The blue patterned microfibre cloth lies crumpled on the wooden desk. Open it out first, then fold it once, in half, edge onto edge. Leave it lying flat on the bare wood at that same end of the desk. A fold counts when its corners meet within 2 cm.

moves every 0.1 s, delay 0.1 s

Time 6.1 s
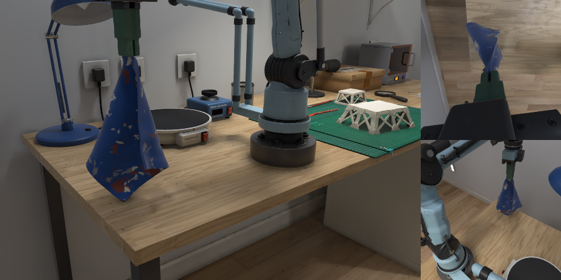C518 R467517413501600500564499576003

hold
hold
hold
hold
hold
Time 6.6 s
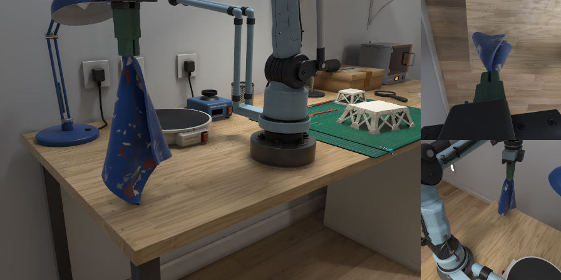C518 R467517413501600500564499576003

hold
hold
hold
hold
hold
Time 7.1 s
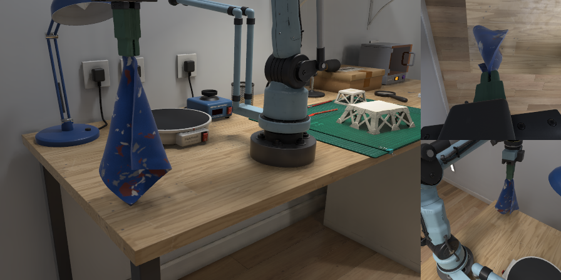C518 R467517413501600500564499576003

hold
hold
hold
hold
hold
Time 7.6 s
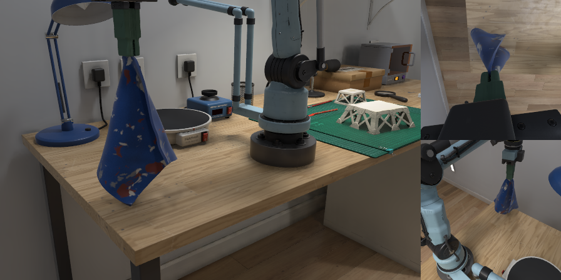C518 R467517413501600500564499576003

hold
hold
hold
hold
hold
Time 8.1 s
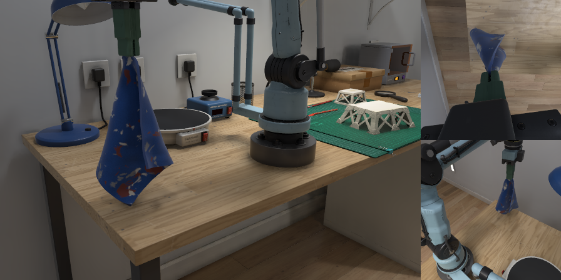C518 R467517413501600500564499576003

hold
hold
hold
hold
hold
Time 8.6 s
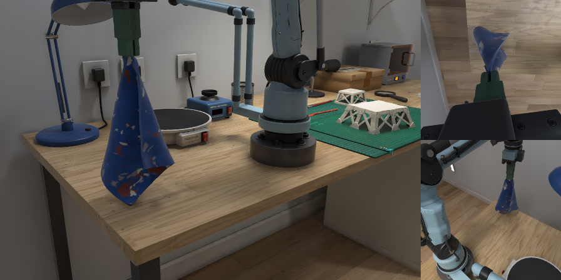C518 R467517413501600500564499576003

hold
hold
hold
hold
hold
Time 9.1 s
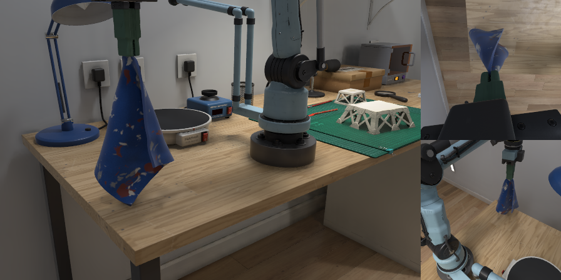C518 R467517413501600500564499576003

hold
hold
hold
hold
hold
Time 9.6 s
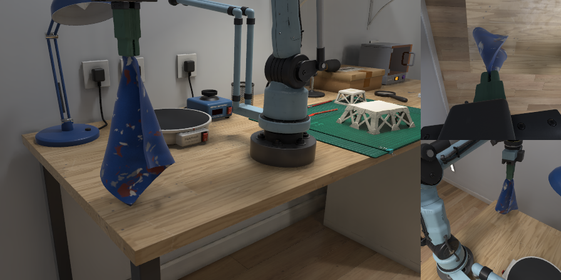C518 R467517413501600500564499576003

hold
hold
hold
hold
hold
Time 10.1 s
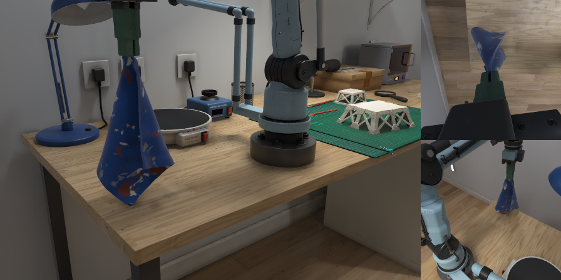C518 R467517413501600500564499576003

hold
hold
hold
hold
hold
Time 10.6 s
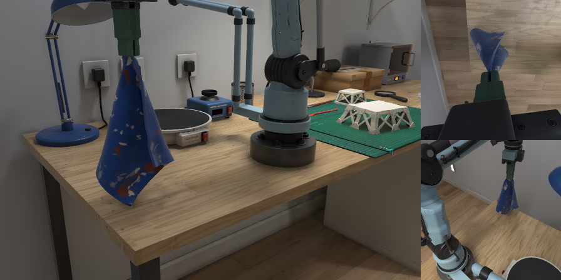C518 R467517413501600500564499576003

hold
hold
hold
hold
hold
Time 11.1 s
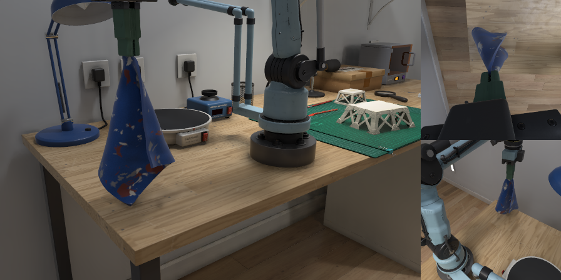C518 R467517413501600500564499576003

hold
hold
hold
hold
hold
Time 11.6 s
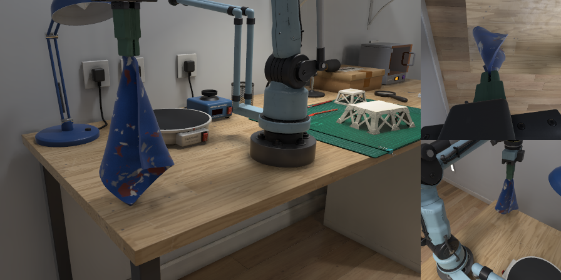C518 R467517413501600500564499576003

hold
hold
hold
hold
hold
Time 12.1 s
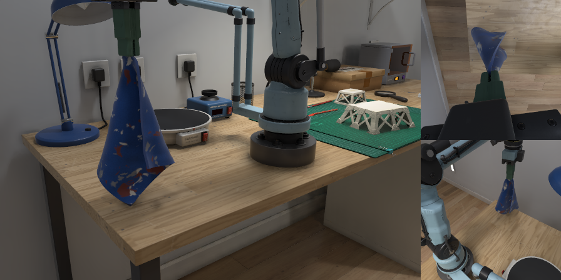C518 R467517413501600500564499576003

hold
hold
hold
hold
hold
